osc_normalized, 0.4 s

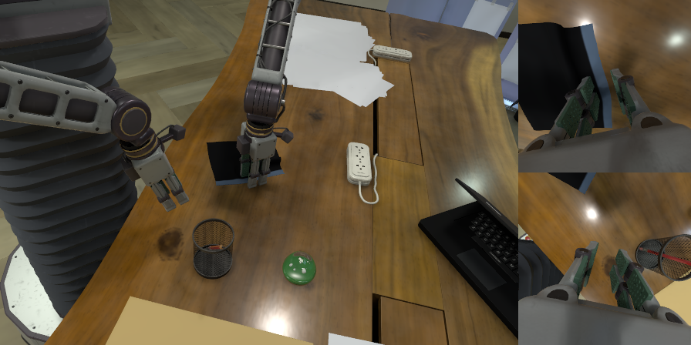R 377 169 106, 3 31 -95, 99 -10 0, 32. L 336 407 19, -1 0 -100, 99 -10 -1, 32. Camera 922 -29 717, -58 44 -69, 54 84 9

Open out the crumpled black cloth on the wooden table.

[0.000, 0.000, 0.000, 0.000, 0.000, 0.000, 0.42, 0.173, -0.296, 0.000, 0.000, 0.000, 0.000, 0.43]
